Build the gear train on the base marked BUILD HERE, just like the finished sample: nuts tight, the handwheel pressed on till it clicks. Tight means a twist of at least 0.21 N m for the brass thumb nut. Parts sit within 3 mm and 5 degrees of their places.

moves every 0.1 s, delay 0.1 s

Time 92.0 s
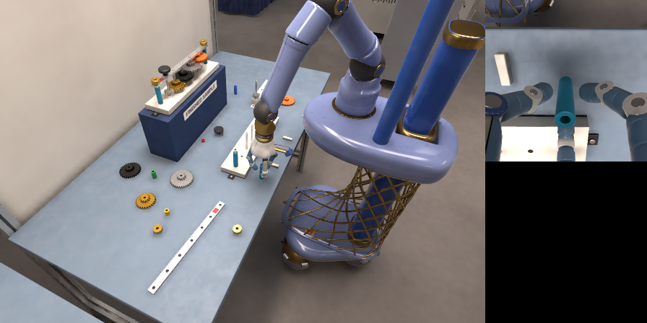C546 R514693429500600500420500441031t500476647i520512646m479512647e549559446

Rt500505500i496498500m504498500
Rt500505500i495497500m504497500
Rt500505500i495497500m504497500
Rt500505500i495497500m504497500
Rt500505500i495497500m505498500
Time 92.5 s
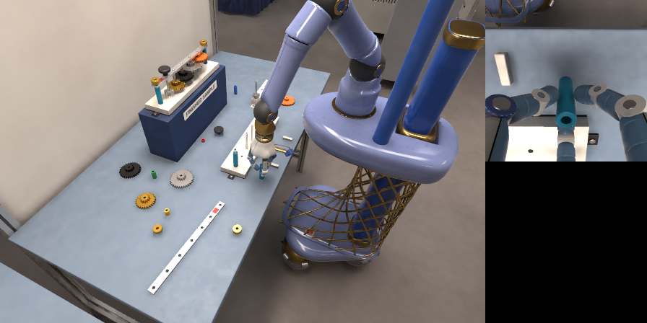C546 R514693429500600500420500441018t500484647i515509647m485509647e549559446

Rt500503498i496498498m504498498
Rt500507496i490494494m510495494
Rt500512493i484491490m515491490
Rt500513493i483490489m516491490
Ri484491490
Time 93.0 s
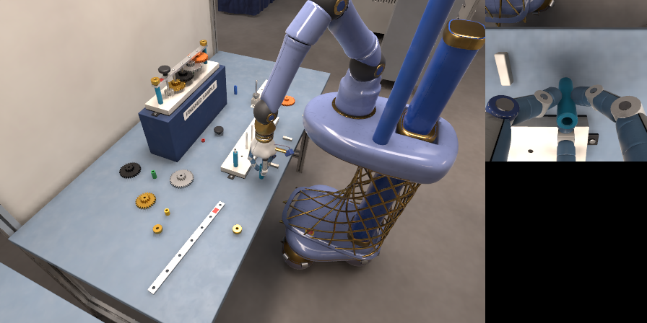C546 R514693429500600500420500441013t500486646i512507647m487507646e549559446

Rm515491491
hold
hold
R500492501e506494500
R500483504e511489504
R502477516
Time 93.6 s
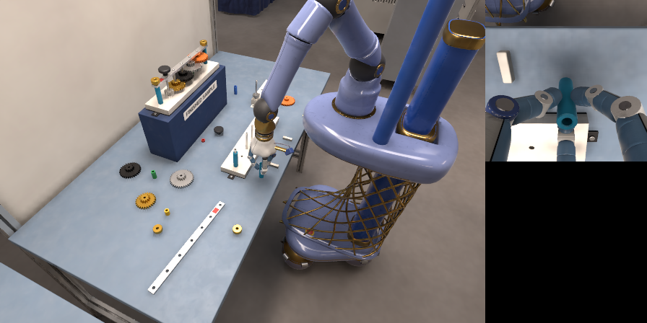C546 R513690430500600500420500441012t500487646i512507646m487508646e550558446

R504475529
R505475540
R506477546
R506479549
R506481550
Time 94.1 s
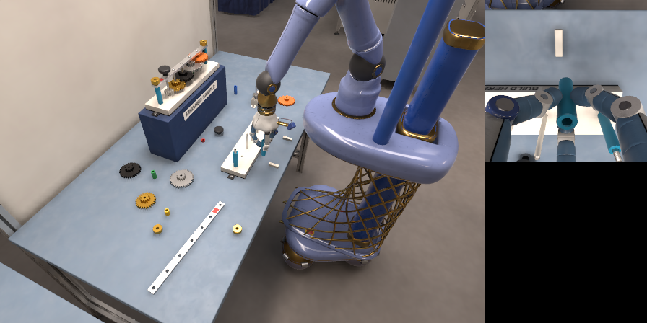C546 R516677449500600499420499441012t500487646i512507646m487508646e557548459

R506482551
R506482551m515490491
R506481551
R506481550
R506482550
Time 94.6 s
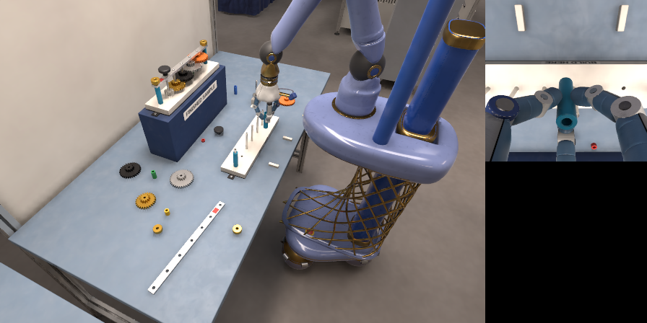C546 R519667476500600499420499441012t500487646i512507646m487507646e567540474

R506483550
R506483550
R506485550
R505489546
R504494540
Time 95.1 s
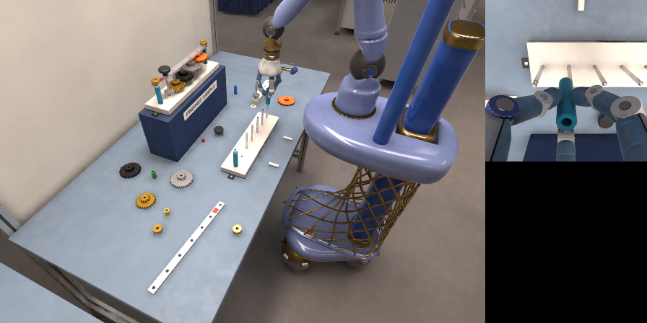C546 R522658503500600499420499441012t500487646i512507646m487507646e574538483

R503502527
R501509514
R500508506
Ri485492491m515489491
hold
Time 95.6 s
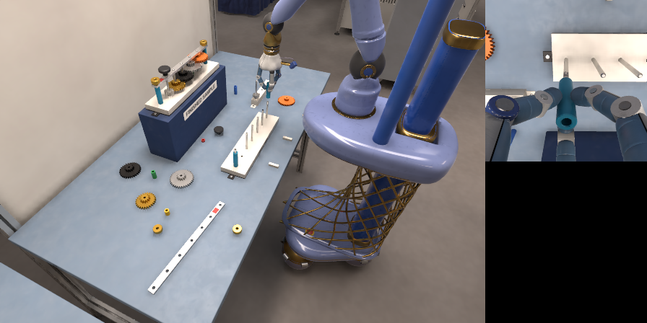C546 R523660513500600499420500440012t500487646i512507646m487507646e572539487

hold
R499507500499501501500
R499514500
R500515500e487505501
R501511499
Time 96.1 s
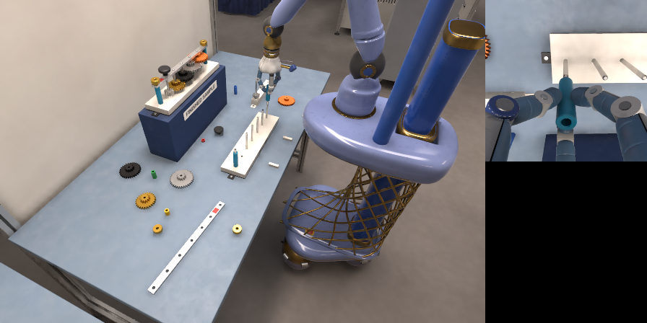C546 R522664513500600498419499441012t500487646i512507646m486507646e569540488

R501506500
hold
hold
R500499499
R500500500
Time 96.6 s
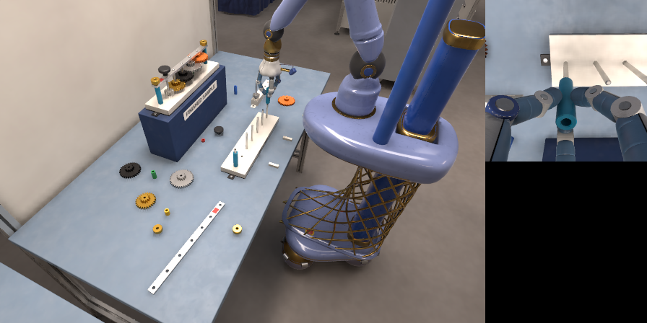C546 R523667513499600499419499441012t500487646i512507646m486507646e567541488

R500507500
R500516500
R500524500
R500529499
R500531499
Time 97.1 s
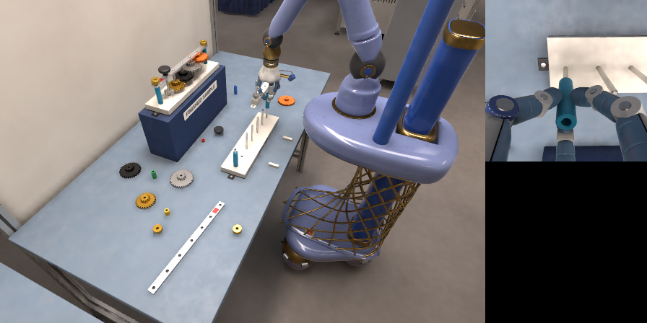C546 R523675513500600499419499441012t500487646i512507646m486507646e562543490

R500529500
R501522500
R501514500
hold
R500501500
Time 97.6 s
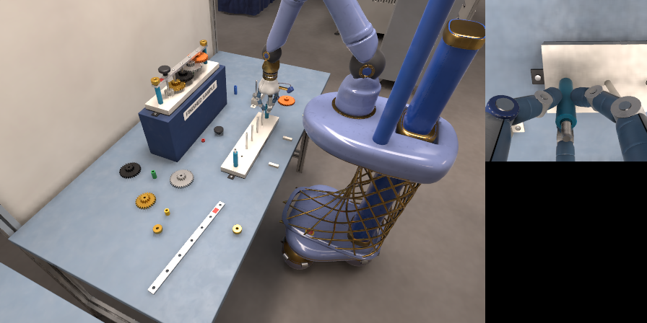C546 R523687513500600499419499441012t500487646i511507646m486507646e552550495

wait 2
R500499500t500506497i493496496m508495495
Rt500501500i499500500m501500500
Rt500499500i501500500m499500500
R500499500t500498500i501501500m499500500
Rt500498499i502501499m498501499
Rt500498499
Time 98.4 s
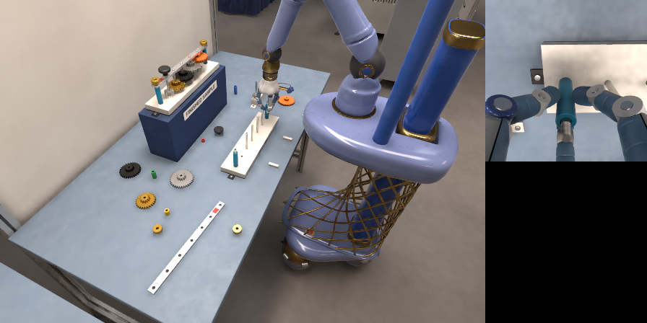C546 R523687513499600499419499441017t500484647i513508646m484508647e552550495

Rt500493500i507504500m494504500
Rm496503501
R500499500
R500492500t500498500m499501500
R500482500
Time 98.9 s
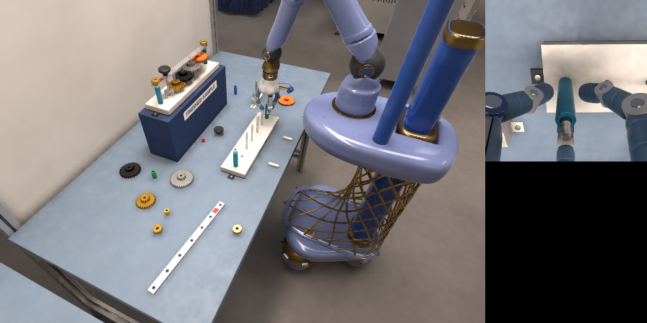C546 R522685513499600499419499441030t500477646i520512646m480511647e553549494

R501469500
R500460502
R496462508
R490469517
R482481530
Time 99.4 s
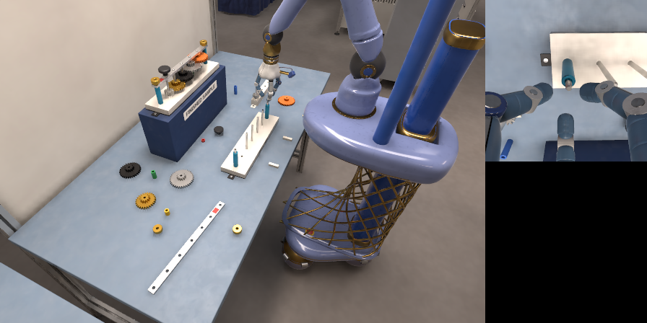C546 R521669515499600499419498441031t500476646i520512646m479511646e564542490

R475492540e482511513
R472501545e473518518
R471505545
R472508546
R472509546
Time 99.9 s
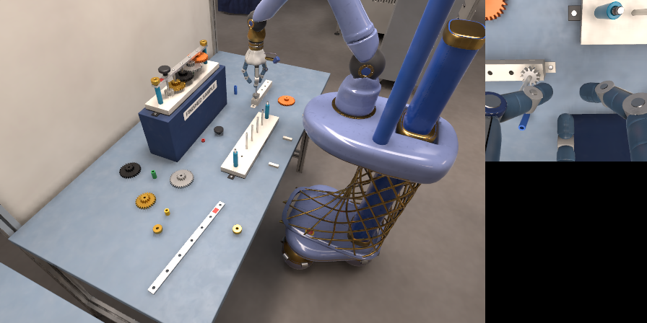C546 R507666537500600498419499441031t500476646i520512646m479511646e555548497

R472510546
R472511546
R473516544
R474521542
R479528535501500501500
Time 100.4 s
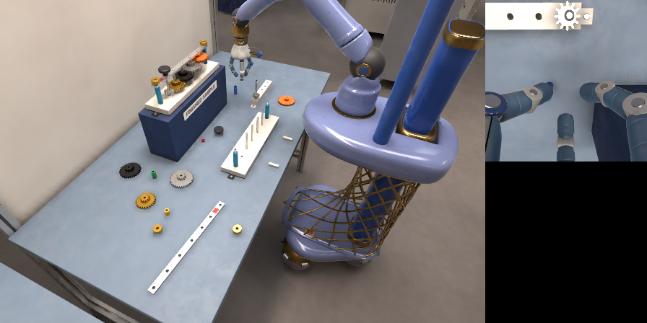C546 R492673561501600498419499441031t500476646i520512646m479511646e542565512

R485534526
R491531515
R496523507
R498512502
hold
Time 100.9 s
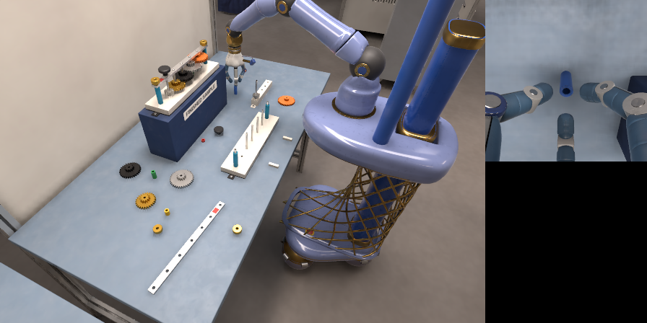C546 R486688571500600498419499441031t500476646i520512646m479511646e536583522

R500501499501500500500
hold
R500501500t500501500i500499500m501500500
R500507500t500503499i496498499m504498499
R501516500t500501500i500499500m501500500
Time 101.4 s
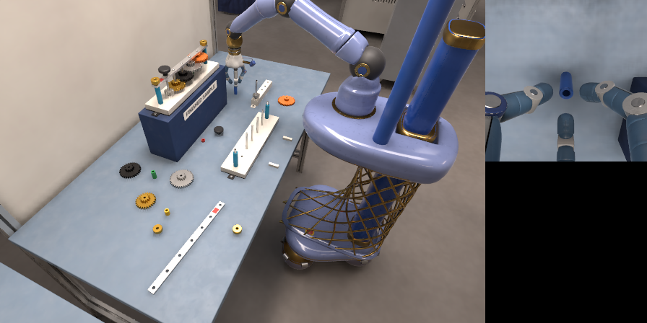C546 R486689571500600499419500441031t500477646i520512646m480511646e535584522

R501518499
R500515500t500499501
R500509500
hold
hold
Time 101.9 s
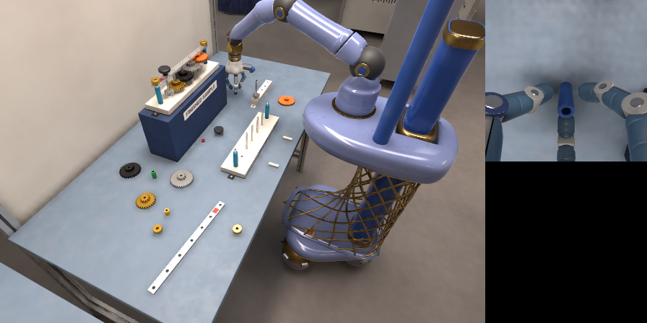C546 R486696571500600499419500441029t500477647i520511646m481511646e534588523

hold
Rt500505500i496498500m504498500
hold
Rt500506500m504498500
Rt500506500i496498500m504498500
Rt500505500i496498500m504498500
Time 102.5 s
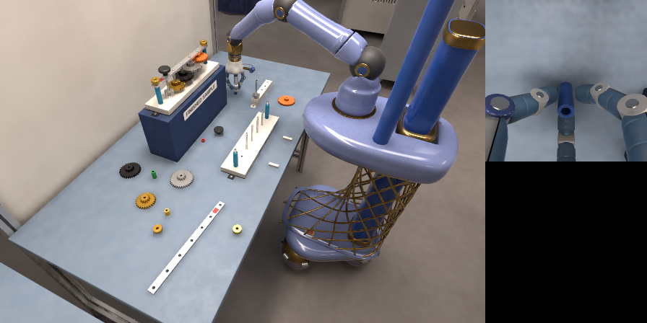C546 R486696571500600499419500441020t500483647i516509646m484509646e534588523

Rt500506500i496498500m504498500
Rt500506500i496498500m504497500
Rt500502499i498499499m503498499
Rt500506496i492495495m508495495
Rt500510493i486492491m514492491
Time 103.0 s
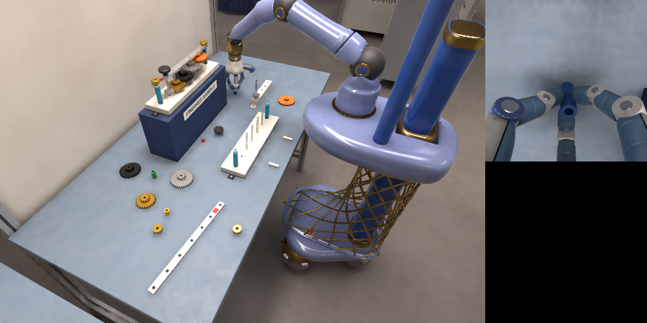C546 R486696571500600499419500441013t500488647i514508647m487508647e534588523

Rt500512493i485492491m515492490
Rt500511494i486492492m514492491
hold
hold
R501491499m514493492
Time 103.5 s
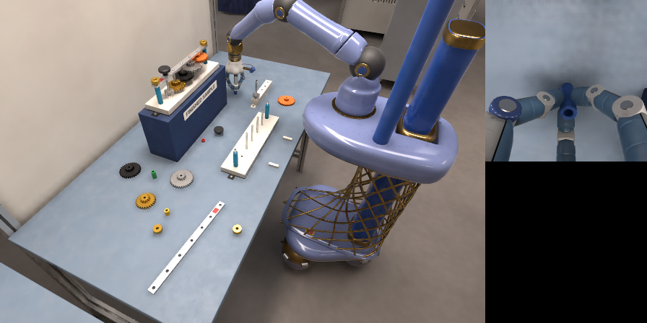C546 R486696571500600499419500441010t500489646i512507646m488507646e534588523

R502482496e501486491
R507476484
R512474471
R517474461
R519475455
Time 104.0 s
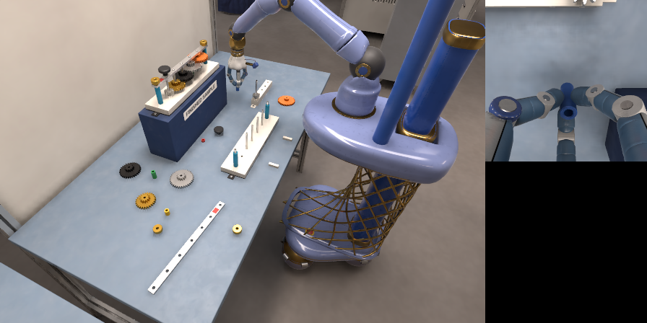C546 R490685562500600500419499441010t500489646i513507646m488507646e536577517

R520477452
R520479451
R520480451
R521480451
R521479451
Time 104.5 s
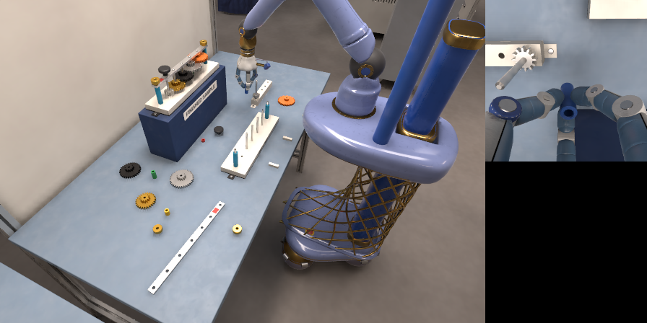C546 R503673534499600500419499441010t500489646i513507646m488507646e549553498

R521479452
R521480452
R520482452
R519486455
R516492460
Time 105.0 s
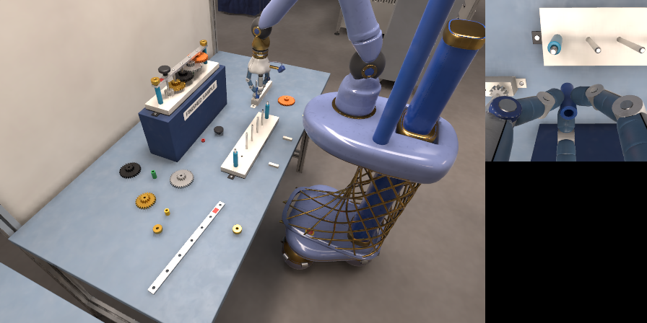C546 R513663511499600500419499441010t500489646i513507646m488507646e562543487

R511501472
R506508485
R502507494
hold
hold
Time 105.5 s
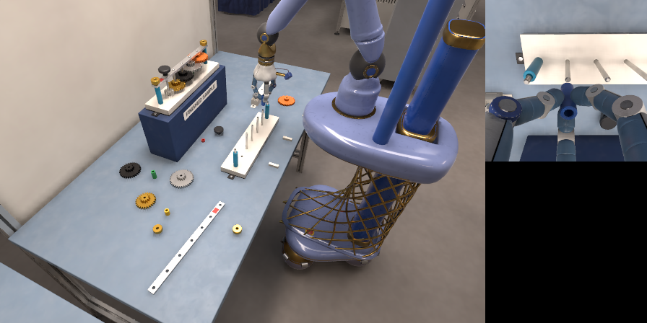C546 R517664501500600499419500441010t500489646i513507646m488507646e567540482

hold
R500508501499500500500
R500516501498500500500t500510495i486494492m515494492
R500516501
R500512500
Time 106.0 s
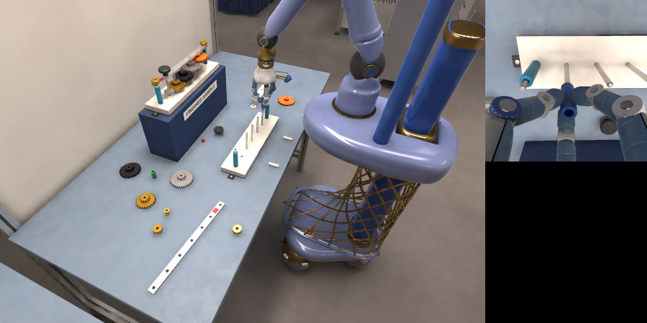C546 R517669501500600497419499441010t500489646i513507646m488507646e564542483

R501506500
hold
hold
hold
R499507499
R499516500e486507499
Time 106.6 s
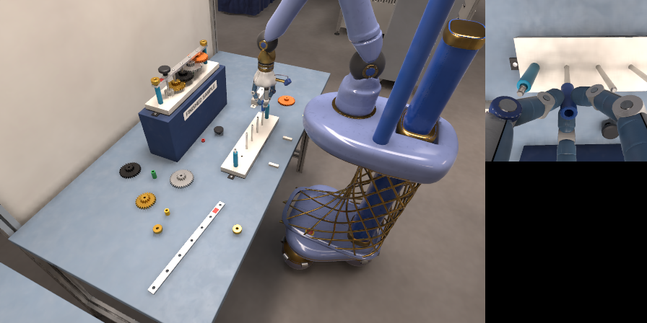C546 R517671501500600497419499441010t500489646i513507646m488507646e561543484

R499523500
R500528500
R501529500
R500527500
R500520500
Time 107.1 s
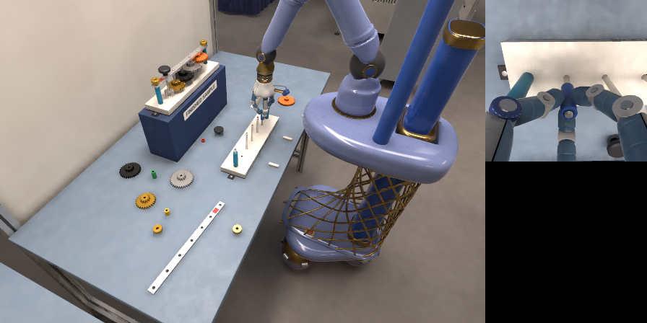C546 R517684501501600497419499441010t500489646i513507646m488507646e551549486

R500512500
R501505500
hold
R500500500
hold
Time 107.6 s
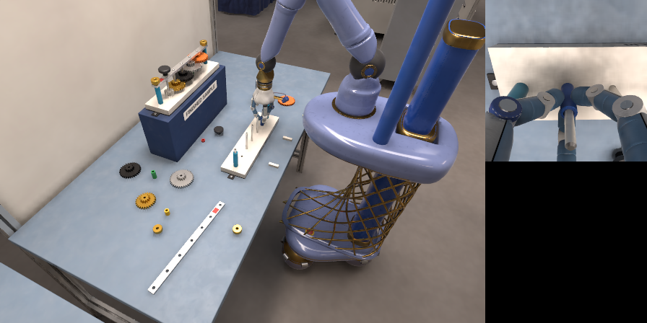C546 R517690501500600497419499441010t500489646i513507646m488507646e546553488

Rt500507496i488495494m511495494
Rt500502499i496498498m504498498
R501499500t500499500i501500500m499500500
Rt500499500i501501500m499501500
Rt500498500i501501500m499501500
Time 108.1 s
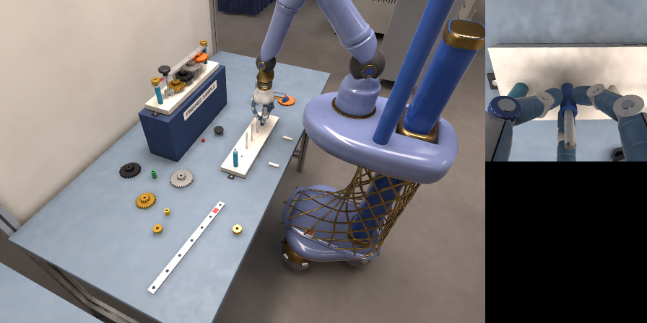C546 R517690501500600497419499441013t500487646i514507646m487508646e546553488

Rt500498500i502501500m499501500
Rt500493500i505503500m495503500
Rt500492500i506504500m494503500
Rt500493500i504503500
R500498500
R500492500
